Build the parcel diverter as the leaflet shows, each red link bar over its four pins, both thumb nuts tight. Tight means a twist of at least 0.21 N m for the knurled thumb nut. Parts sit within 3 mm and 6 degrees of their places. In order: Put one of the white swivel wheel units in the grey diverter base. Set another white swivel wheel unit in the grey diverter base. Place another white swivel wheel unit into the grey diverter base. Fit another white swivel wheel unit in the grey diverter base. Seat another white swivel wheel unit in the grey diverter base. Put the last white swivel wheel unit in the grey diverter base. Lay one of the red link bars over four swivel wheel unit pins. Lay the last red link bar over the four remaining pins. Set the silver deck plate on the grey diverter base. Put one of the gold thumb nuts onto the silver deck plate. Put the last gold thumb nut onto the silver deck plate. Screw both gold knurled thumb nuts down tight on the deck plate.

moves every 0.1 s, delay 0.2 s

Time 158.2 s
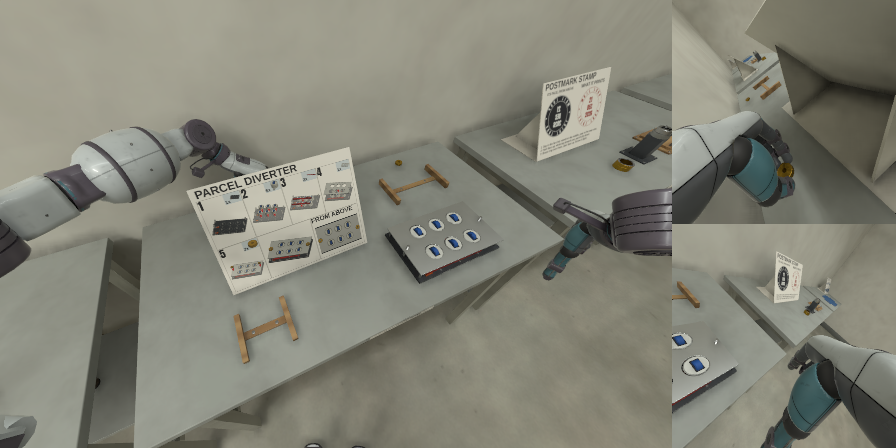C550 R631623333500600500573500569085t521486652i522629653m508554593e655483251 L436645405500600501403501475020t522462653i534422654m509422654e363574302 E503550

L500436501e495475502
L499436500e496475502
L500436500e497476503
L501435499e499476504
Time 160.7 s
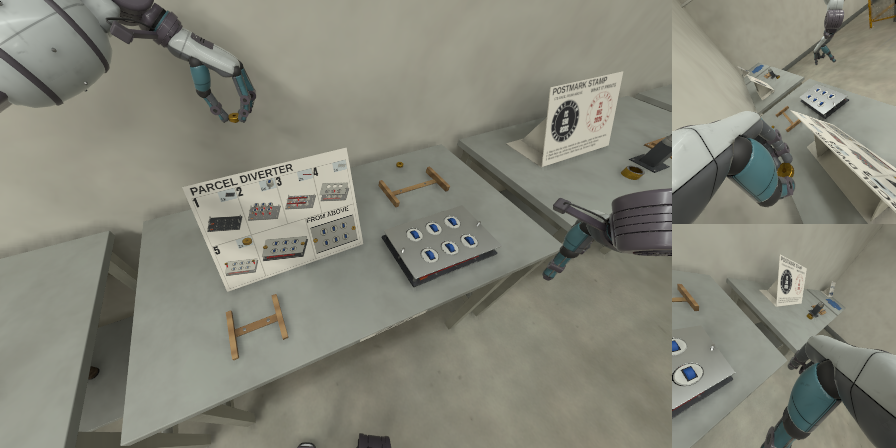C550 R631623333500600500573500569085t521486652i522629653m508554593e654483250 L437574401501600500403501475020t522462653i534422654m509422654e358546305 E503550

B504469519
Lm499506498 B504467520
B504465522
B504463523
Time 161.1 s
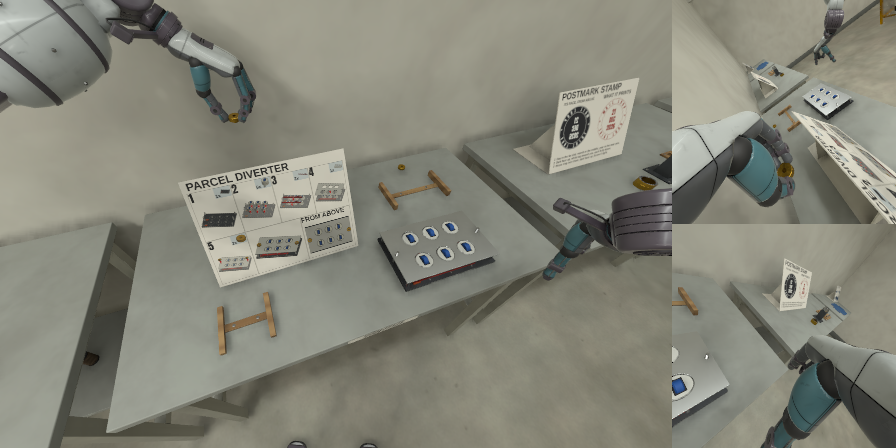C550 R631623333500600500573500569085t521486652i522629653m508554593e654483250 L437574401501600500403501475020t522462653i534422654m509422654e357546305 E503550

B505461524
B505460524
B505460525
B505460525
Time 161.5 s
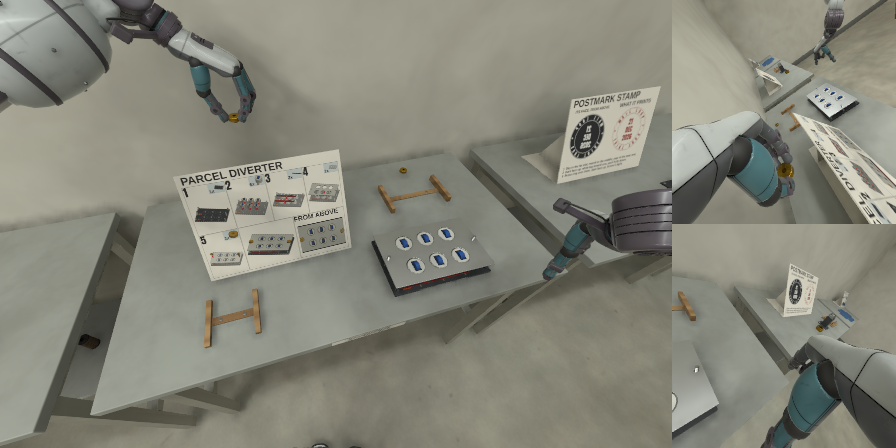C550 R631623333500600500573500569085t521486652i522629653m508554593e653483250 L437574401501600500403501475020t522462653i534422654m508422654e357546305 E503550

B505459526
B505458526
B505458526
B505459525
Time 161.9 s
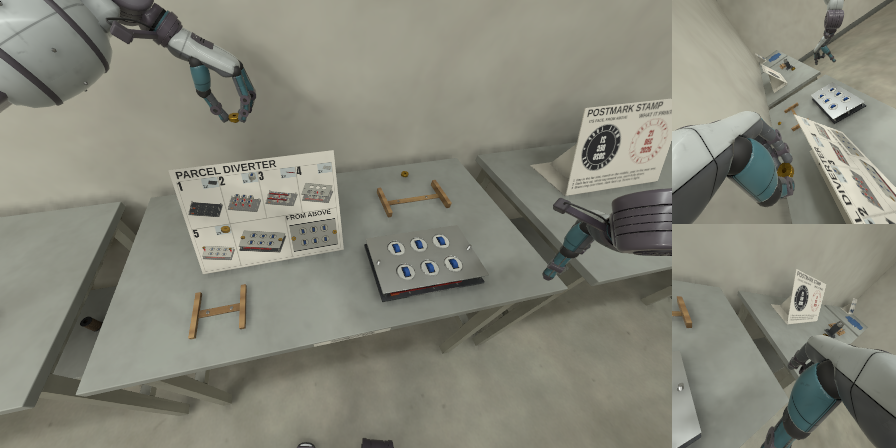C550 R631623333500600500573500569085t521486652i522629653m508554593e653483250 L437574401501600500403501475020t522462653i534422654m508422654e357546305 E503550

B505460525
B505461524
B505462524
B505463523
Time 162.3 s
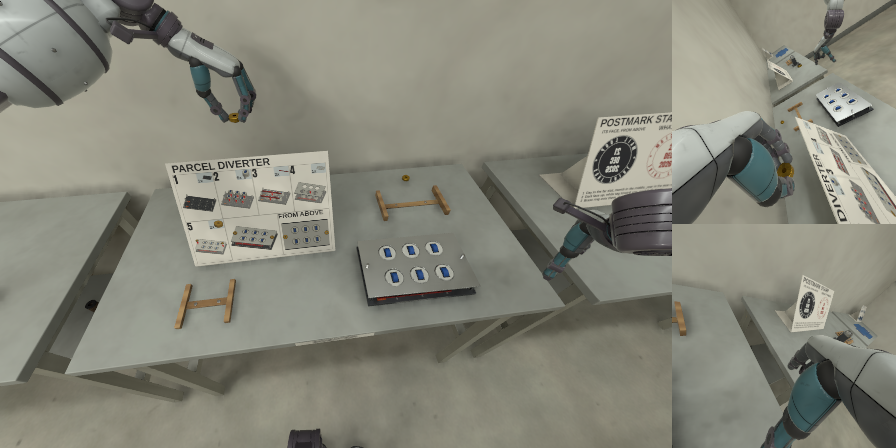C550 R631623333500600500573500569085t521486652i522629653m508554593e653483250 L437574401501600500403501475020t522462653i534422654m508422654e356546305 E503550

B504464522
B504466520
B504468519
B504471518
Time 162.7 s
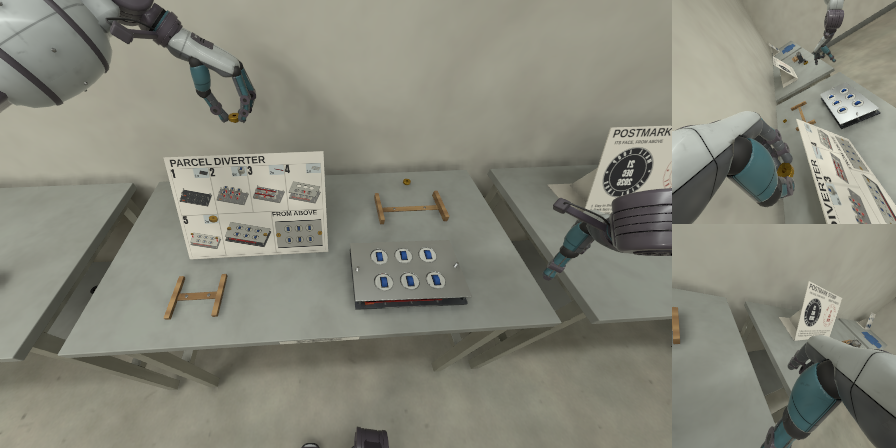C550 R631623333500600500573500569085t521486652i522629653m508554593e653483250 L437574401501600500403501475020t522462653i534422654m508422654e357546305 E503550

B503473517
B502476515
B502478514
B502481512
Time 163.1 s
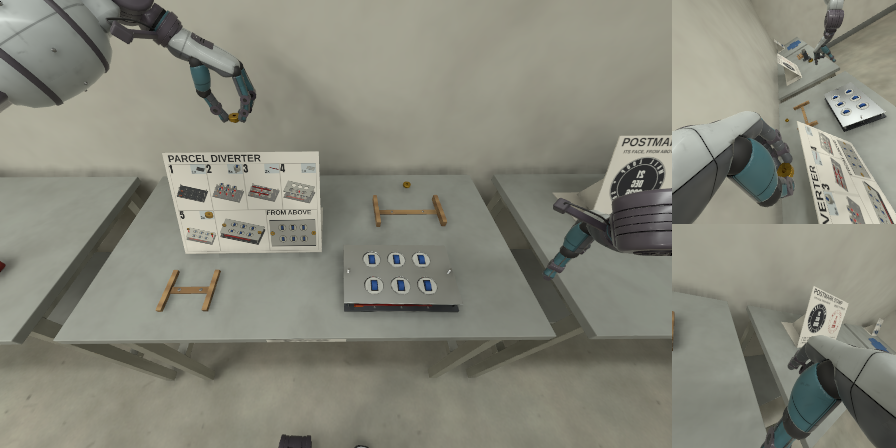C550 R631623333500600500573500569085t521486652i522629653m508554593e654483250 L437574401501600500403501475020t522462653i534422654m508422654e357546304 E503550

B502484510
B502487507
B501491506
B501494504
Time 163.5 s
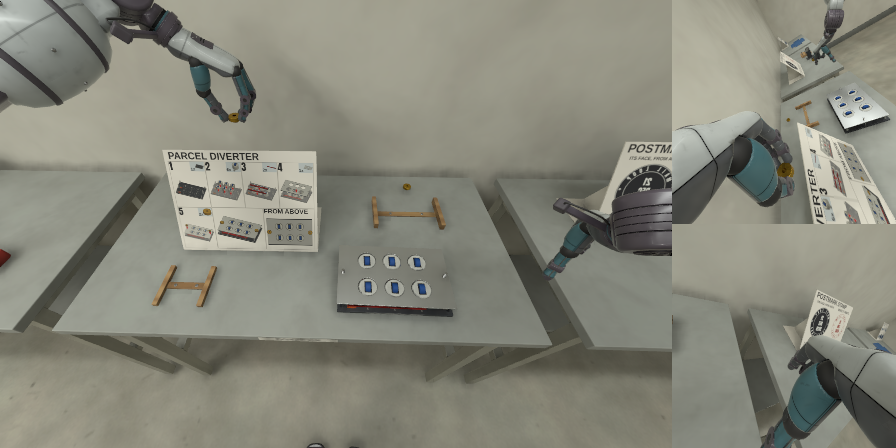C550 R631623333500600500573500569085t521486652i522629653m508554593e654483251 L437574401501600500403501475020t522462653i534422654m508422654e357546304 E503550

hold
hold
hold
hold
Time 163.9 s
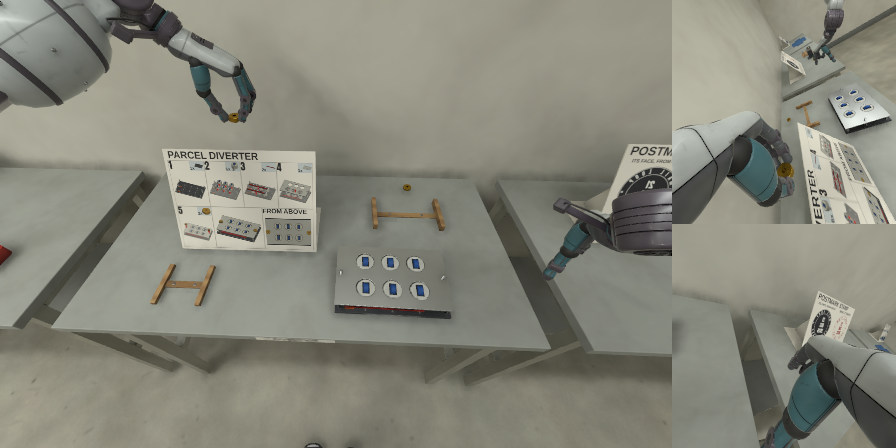C550 R631623333500600500573500569085t521486652i522629653m508554593e655483251 L437574401501600500403501475020t522462653i534422654m508422654e358546304 E503550

hold
hold
L511500495500501500500
L522501488
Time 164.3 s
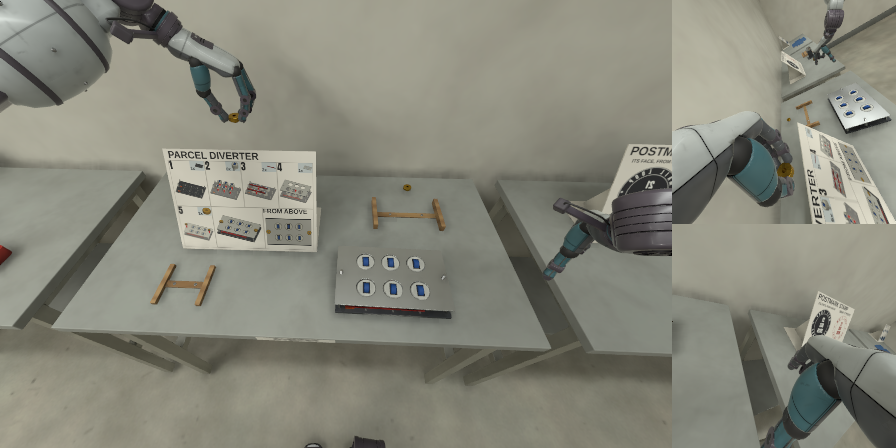C550 R631623333500600500573500569085t521486652i522629653m508554593e655483251 L437574401501600500403501475020t522462653i534422654m508422654e358546304 E503550

L536501481500502500500
L545501476500503500500e505500506
L553502473500504500500e508499509
L556502472500504500500e511500511
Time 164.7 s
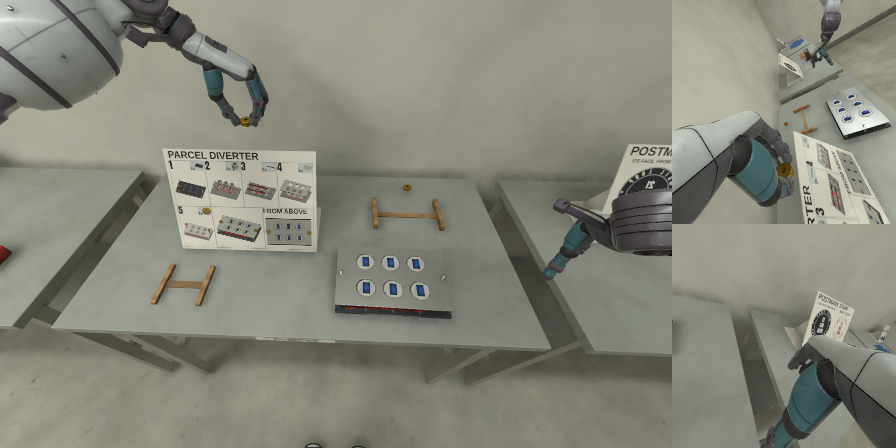C550 R631623333500600500573500569085t521486652i522629653m508554593e655483251 L448575396501600500403501477020t522462653i534422654m508422654e359547304 E503550

L557502471500504500500e514501514
L556502471500504500500e516501515
L556503471499504499500e518502517
L556501471500504499500e520500518
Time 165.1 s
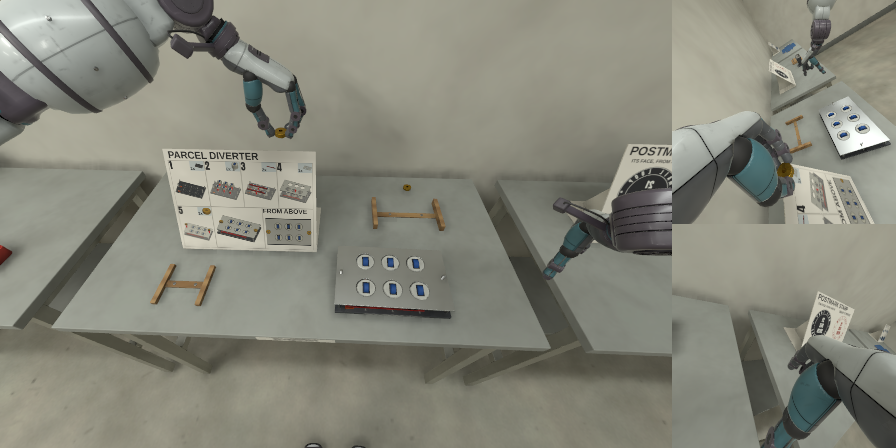C550 R631623333500600500573500569085t521486652i522629653m508554593e655483251 L471576384500600500402500483020t522462653i534422654m508422654e363546309 E503550

L556504471500504499500e523501520
L555505471500503500500e525502521
L554511472499503500500e527504520
L552520473500504499500e528508519
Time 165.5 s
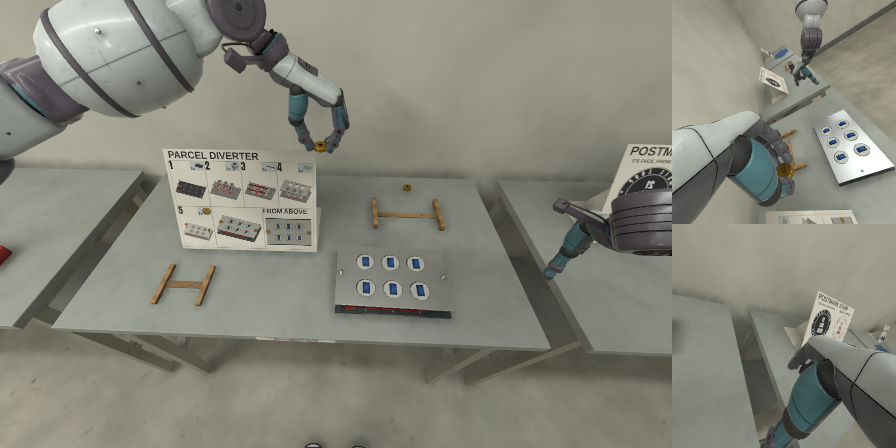C550 R631623333500600500573500569085t521486652i522629653m508554593e655483252 L494577372500600500401500488020t522462653i534422654m508422654e372546317 E503550

L549529475500504499500
L546536476500503499500
L544538477500503499500
L544538477500503499500e530518514
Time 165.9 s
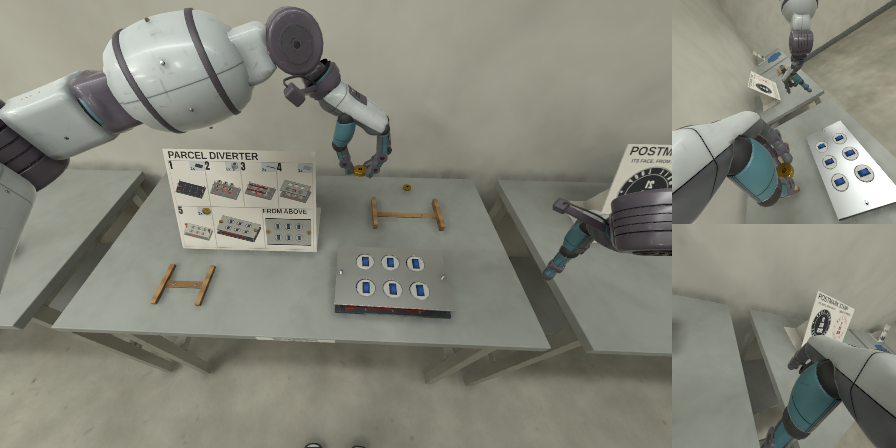C550 R631623333500600500573500569085t521486652i522629653m508554593e655483252 L515586362499600500400499493020t522462653i534422654m508422654e383549325 E503550

L544539477500503499500e532518514
L545538477500503499500e534519513
L544539477500503500500
L544538478501503500500
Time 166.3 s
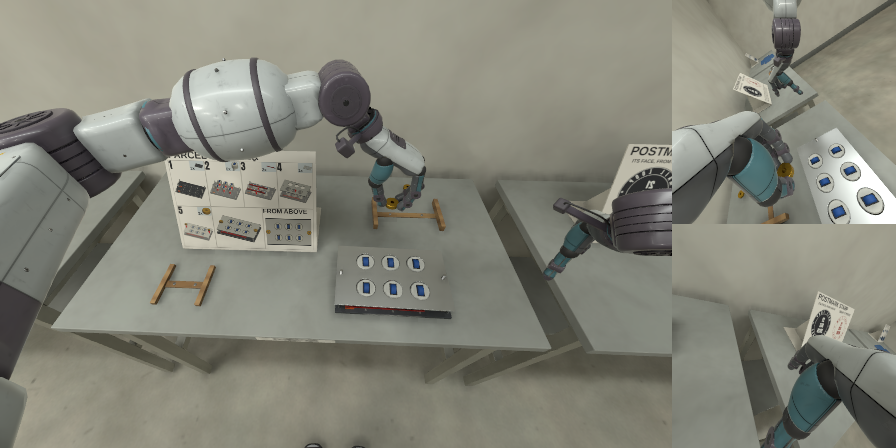C550 R631623333500600500573500569085t521486652i522629653m508554593e655483251 L534602352500600499400500497020t522462653i534422654m508422654e396557331 E503550

L544539478501503499500
L544539477
L544539477500502499500e541523505
L543539478500503499500i498509497m501506498
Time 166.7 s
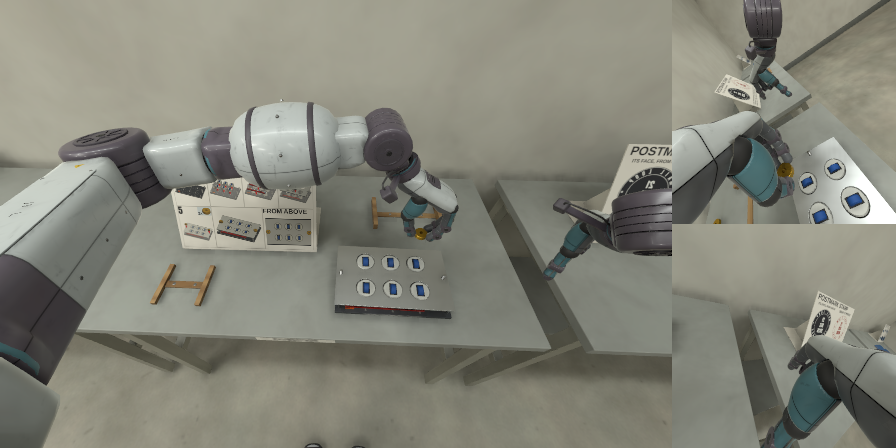C550 R631623333500600500573500569085t521486652i522629653m508554593e655483251 L552618343500600499400500501020t522462653i534422654m508422654e412566336 E503550

L539538481501503499500
L531536485501502500500
L518530491
L506523497
